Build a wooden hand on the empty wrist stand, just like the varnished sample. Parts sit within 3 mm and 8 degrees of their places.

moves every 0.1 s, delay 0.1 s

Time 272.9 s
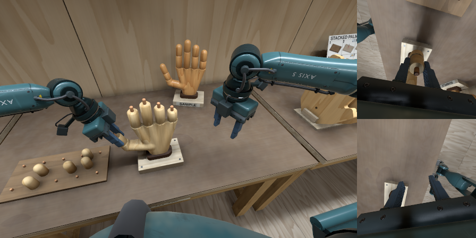C544 R537595333500600502562501421056e606542304 L454609333537593508478501598031e386536273

L500500500500501500515
hold
hold
hold
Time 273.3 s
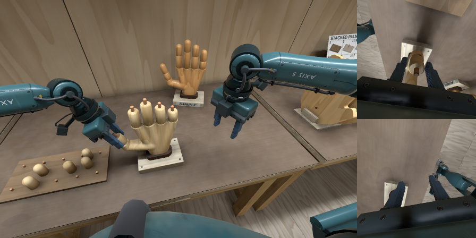C544 R537595333500600502562501421056e606542304 L454609333537593507479501598046e386536273

hold
hold
L497493500
L494486499
L488481497500500501500
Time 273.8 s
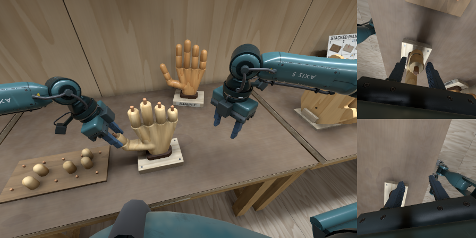C544 R537595333500600502562501421056e606542304 L452606333537593507479501598046e386535272

L482481496499500503500
L474492495499500505500
L466505494498500507500
L459516492498500509500
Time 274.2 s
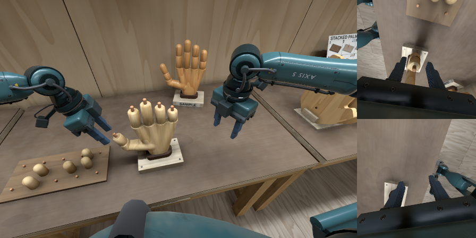C544 R537595333500600502562501421056e606542304 L441603331530595506479501598046e382532267

L456521491498500510500
L454523491498500511500e493501490
L454522493498499511500e494500491
L455521493498500511500
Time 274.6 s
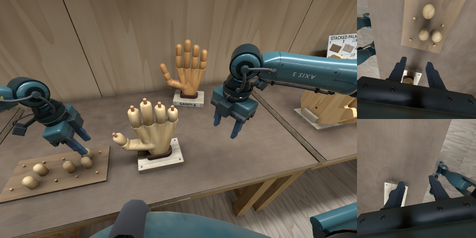C544 R537595333500600502562501421056e606542304 L421612327515599503479500598046e378533262

L456521491498500510500
L463521492498500509500
L472520495498500507500
L484518498499500504500
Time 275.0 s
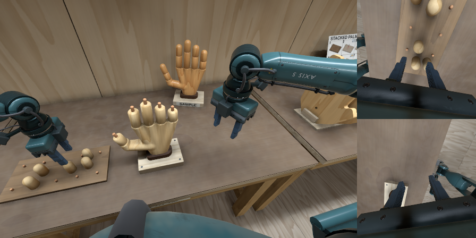C544 R537595333500600502562501421056e606542304 L404622324502600500479500598046e376536260

L494515499
L499508499
hold
L501500500
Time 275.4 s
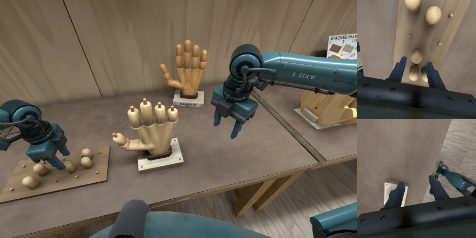C544 R537595333500600502562501421056e606542304 L403626324500600500479500598046e376538260

hold
L500501500
L500507501
L500515501
L500521501500500501500
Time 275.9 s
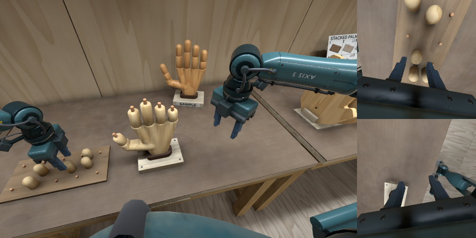C544 R537595333500600502562501421056e606542304 L403629324500600500479500598046e377540261

L500523501
L500521500500500500500
L500517500
L500509500
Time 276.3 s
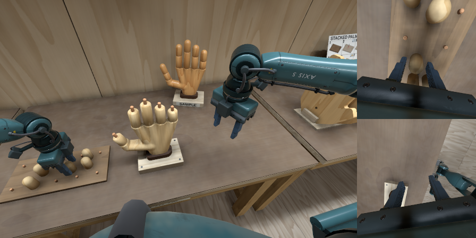C544 R537595333500600502562501421056e606542304 L403638324500600500479500598046e379544264

hold
hold
L500499500500500500460
L500500500500500500460
L500500500500500500460
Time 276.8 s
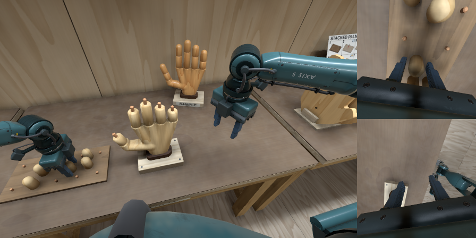C544 R537595333500600502562501421056e606542304 L403639324500600500479500598037e379544264

hold
hold
hold
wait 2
L500491500e499493500
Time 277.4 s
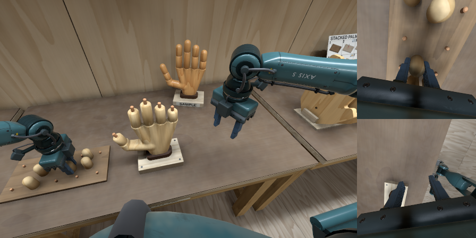C544 R537595333500600502562501421056e606542304 L403639324500600500479500598029e379544264

L503481501e499488498
L511471502e500484499
L519464503
L525459505
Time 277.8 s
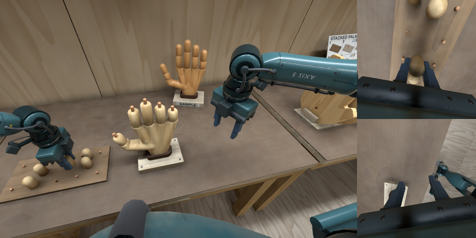C544 R537595333500600502562501421056e606542304 L407626325500600500479500598029e379537263

L528458506
L529458506
L529457506
L530457506
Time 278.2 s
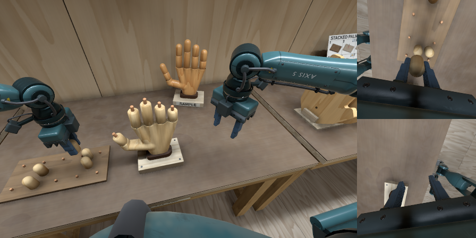C544 R537595333500600502562501421056e606542304 L420607327500600500479500598029e382529266

L529458505
L528458505
L528457506e516477509
L529457506
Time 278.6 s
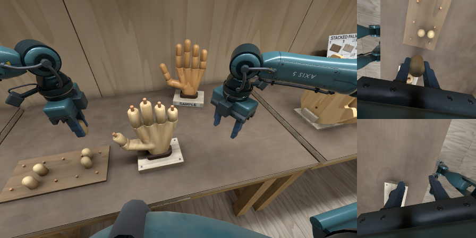C544 R537595333500600502562501421056e606542304 L433588330500600500479500598029e388520270

L530458507
L533461507
L536464507
L541471508
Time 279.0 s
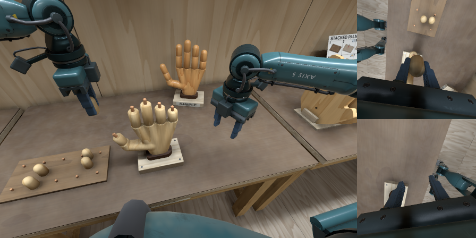C544 R537595333500600502562501421056e606542304 L447571333500600500479500598029e398512276

L546478510
L549485511
L550491511
L550497511
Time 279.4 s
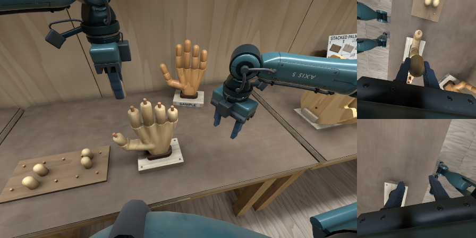C544 R537595333500600502562501421056e606542304 L469563337500600499479500598029e415508284

L550501511
L550503510
L547505510
L536512508
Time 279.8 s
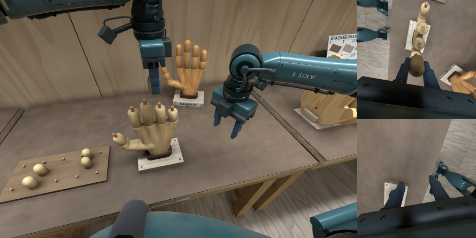C544 R537595333500600502562501421056e606542304 L490564341500600499479501598029e435510290

L524519505
L511520503
L503517502
L500510500
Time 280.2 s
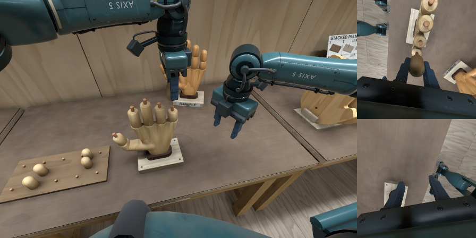C544 R537595333500600502562501421056e606542304 L497573343500600500479500598029e441515293

L500503500
hold
hold
L500505500
L500510500
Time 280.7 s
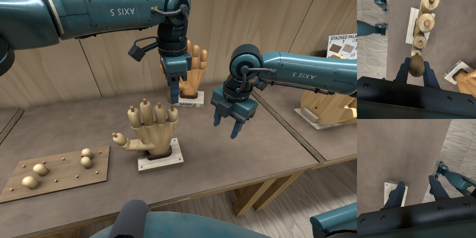C544 R537595333500600502562501421056e606542304 L497574343500600500479500598029e441516293

L499512500
L499511500
L500509500
L500509499
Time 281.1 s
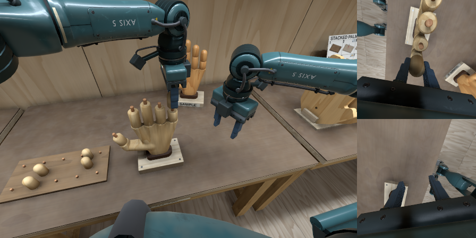C544 R537595333500600502562501421056e606542304 L497579343500600500479500598029e440518294

L500510499
L500510500
L500507500
hold
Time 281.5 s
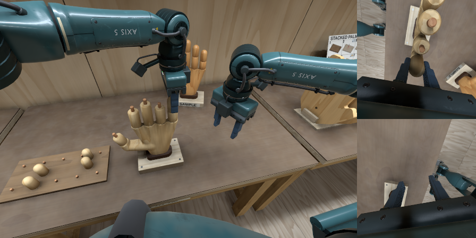C544 R537595333500600502562501421056e606542305 L497582343500600500479500598029e440519294

hold
L500502500
L500502500500500500516
hold
hold
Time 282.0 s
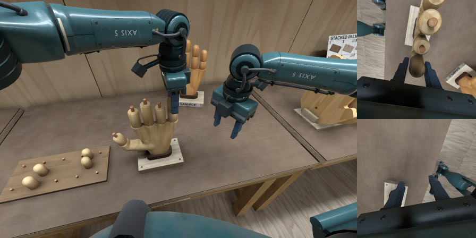C544 R537595333500600502562501421056e606542304 L497583343500600500479500598044e440519294

hold
hold
hold
L500491500
L500481500
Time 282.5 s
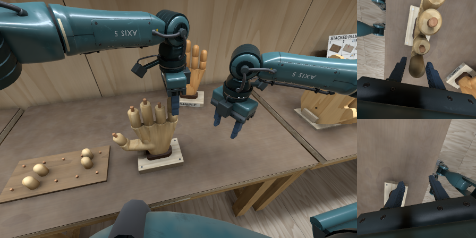C544 R537595333500600502562501421056e606542304 L497581343500600500479500598045e440518294

L497472500
L492468499500499500500
L480476496500496500500
L466488493500495500500
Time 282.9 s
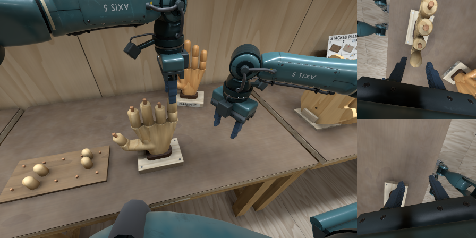C544 R537595333500600502562501421056e606542304 L492569342500600500476500597045e436513291

L456498492500494500500
L451502491500493500500
L449505491499493500500e457496484
L449505491499492500500e460496482
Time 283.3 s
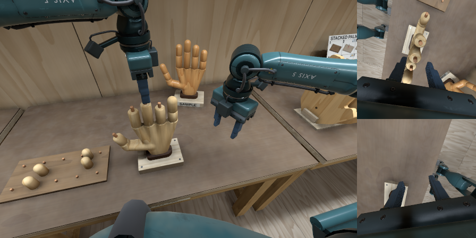C544 R537595333500600502562501421056e606542304 L472570338500600500466500594045e417510286

L450506490500492500500
L449508490500493500500
L450512490499493500500
L451514490499493500500
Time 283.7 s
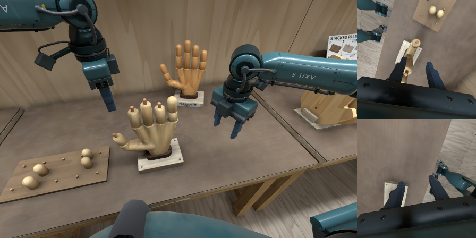C544 R537595333500600502562501421056e606542304 L449574334501600500456500590045e400511277

L452518491500493501500
L453521491500493501500
L454524491500493500500
L455526492500494500500
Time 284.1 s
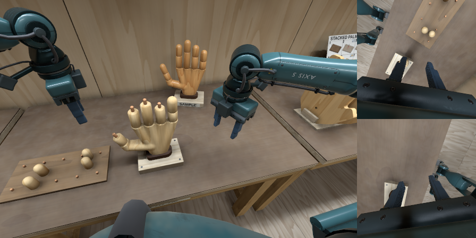C544 R537595333500600502562501421056e606542304 L428583330500600501446500584045e387516267

L456529492500494500500
L459531492500494500500
L459532492499494501500
L460532493500494501500e488513486
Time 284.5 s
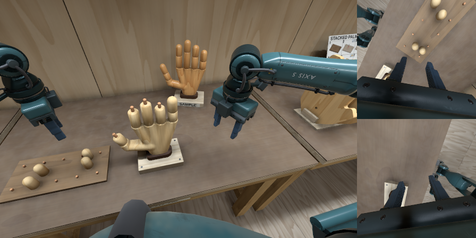C544 R537595333500600502562501421056e606542304 L409596327500600500439500579045e379524260

L460532493500494500500e489513486
L460531492500494500500e490515488
L460531492500494500500e491515489
L461532492500494500500
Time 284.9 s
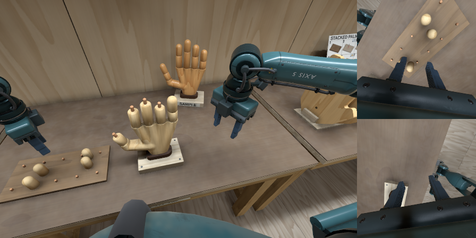C544 R537595333500600502562501421056e606542304 L391610324501600500432500573045e374530254

L465532492500495501500
L471530494500496501500
L483524497
L493518499501499500500
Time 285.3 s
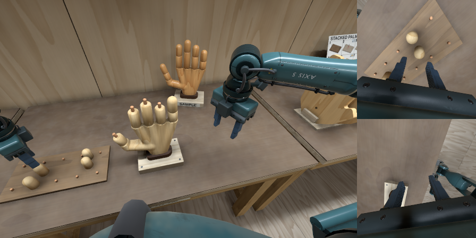C544 R537595333500600502562501421056e606542304 L379623321500600499427500569045e373537253

L499509500
hold
hold
hold
L499507501
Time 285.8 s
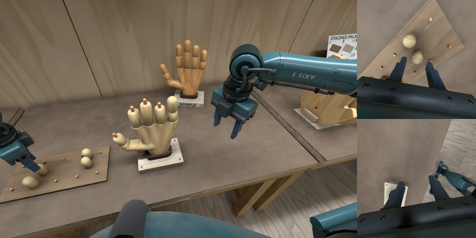C544 R537595333500600502562501421056e606542304 L378626321500600500427500569045e372538253

L499516502499500500500
L499522502
L500523501
L500520500
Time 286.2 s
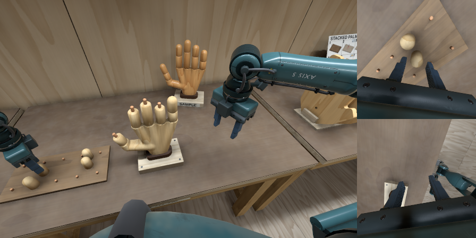C544 R537595333500600502562501421056e606542304 L378633322500600499427500568045e374542256

L500516500
L501509500
L500503500
hold
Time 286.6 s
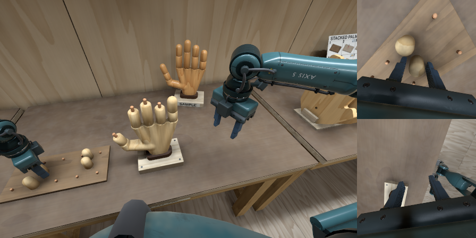C544 R537595333500600502562501421056e606542304 L378639322500600500427500569045e375544257

L500500500500500500460
L500500500500500500460
L500500500500500500460
L500500500500500500467
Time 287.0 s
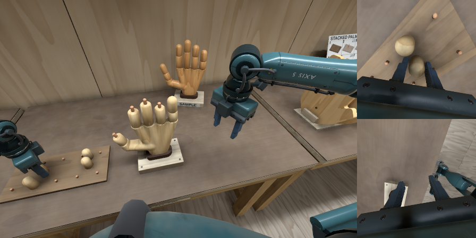C544 R537595333500600502562501421056e606542304 L378639322500600500427500569031e375544257

hold
hold
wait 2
L501491500
L504480501
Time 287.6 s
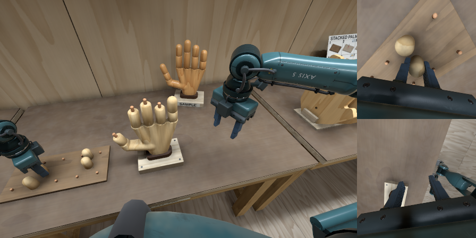C544 R537595333500600502562501421056e606542304 L378638322500600500427500569030e374543257

L514471503500502500500
L524466504500504500500
L530461506500505500500
L533459506500505500500
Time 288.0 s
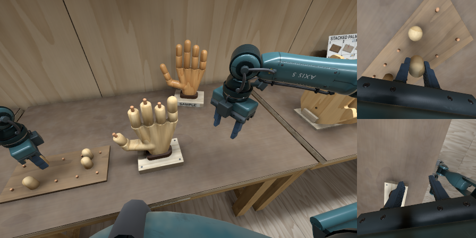C544 R537595333500600502562501421056e606542304 L388623323500600500431500572030e374536255

L534458506499505500500
L534458506499506500500
L535458506500506500500
L536459506500505499500
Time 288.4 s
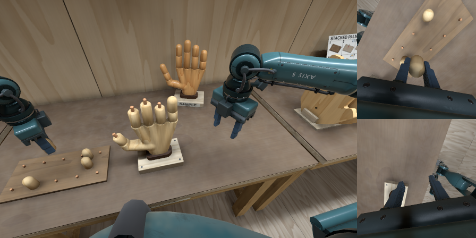C544 R537595333500600502562501421056e606542304 L403604326499600500437499578030e376528258

L535460506500505499500e512479511
L535460507500506500500
L536461507500506500500
L538462508500506500500
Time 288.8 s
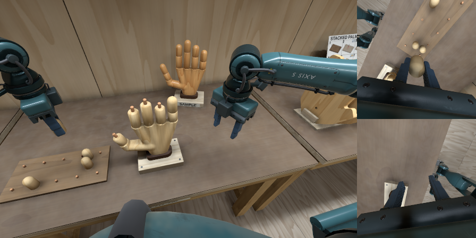C544 R537595333500600502562501421056e606542304 L419586329500600500444500583030e382519263

L540466508500506500500
L542469508500507500500
L545473509500507499500
L548477509500507499500
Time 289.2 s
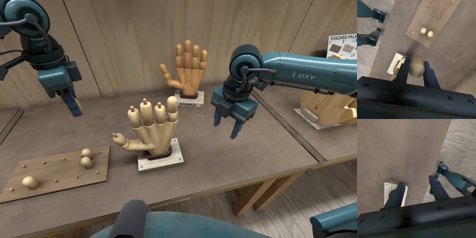C544 R537595333500600502562501421056e606542305 L438572332500600500453500588030e393513271

L550484509500508500500
L551488510500508500500
L552492510500508500500
L552494510500509500500
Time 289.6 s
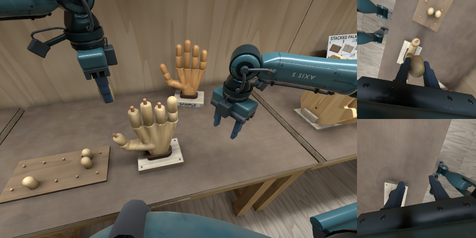C544 R537595333500600502562501421056e606542304 L461566336500600500464500593030e409509281

L552495510500509499500
L552496509500508499500
L544498508501506500500
L532502506501505500500
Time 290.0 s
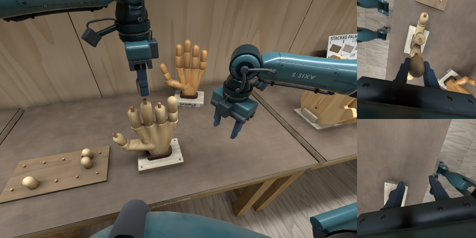C544 R537595333500600502562501421056e606542304 L482564340500600500476500597030e427510289

L518508503
L507513502
L502509501500501500500
L501503500
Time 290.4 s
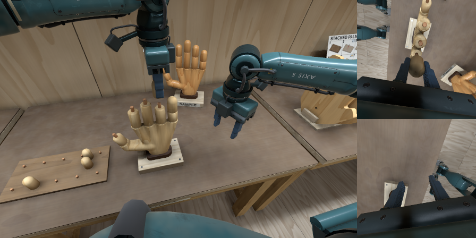C544 R537595333500600502562501421056e606542304 L488568341500600500479500598030e432512290

hold
hold
L499506499
L498511499
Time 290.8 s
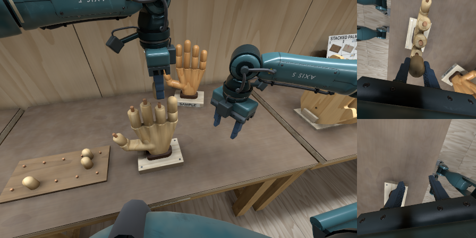C544 R537595333500600502562501421056e606542304 L488569341500600500479500598030e431512291

L498512500
L499511500
L500510500e500501500
L500510500
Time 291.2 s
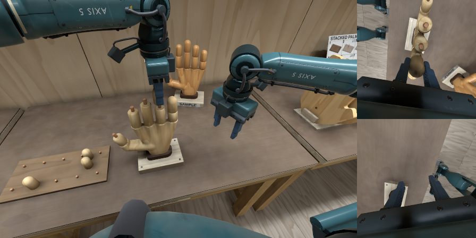C544 R537595333500600502562501421056e606542304 L487574341500600500479500598030e430514291

L501510500
L500510500
L500507500
hold
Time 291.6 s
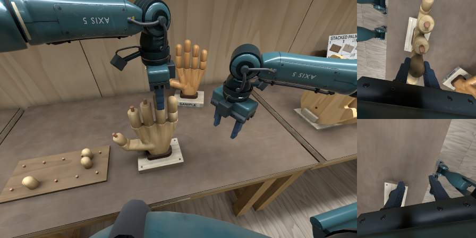C544 R537595333500600502562501421056e606542305 L487577341500600500479500598030e430515292

hold
hold
L500503500500500500516
hold
hold
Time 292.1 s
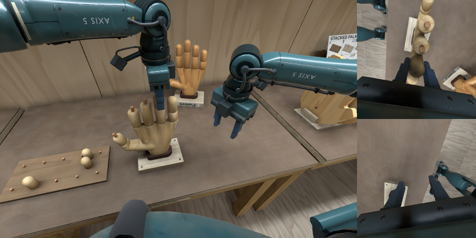C544 R537595333500600502562501421056e606542305 L487578341500600500479500598035e430515292

hold
hold
hold
L500490500
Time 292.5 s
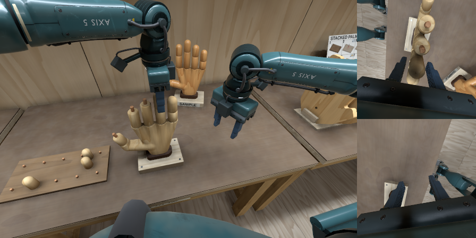C544 R537595333500600502562501421056e606542304 L487578341500600500479500598046e430515292

L499480500
L497473499
L492473497
L481485495
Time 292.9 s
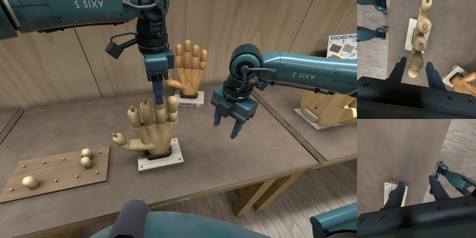C544 R537595333500600502562501421056e606542304 L485568340500600500479500598046e429511290

L471501492
L462515489
L457522488
L455524487
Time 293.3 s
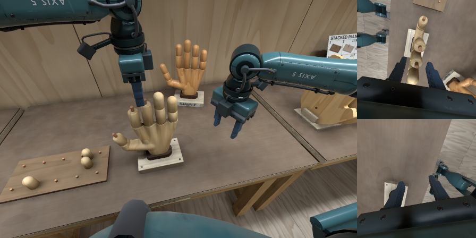C544 R537595333500600502562501421056e606542304 L470572336500600500479500598046e414511285

L454524487
L453524486
L453524486
L453525486
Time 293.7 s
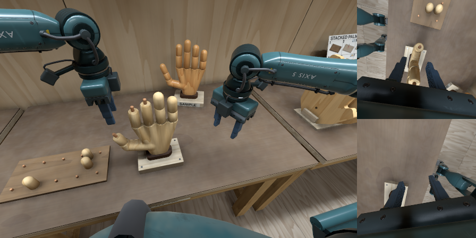C544 R537595333500600502562501421056e606542304 L449583330500600500479500598046e396516276

L453525487
L453524487
L453524486e473512473
L454524486e476512473
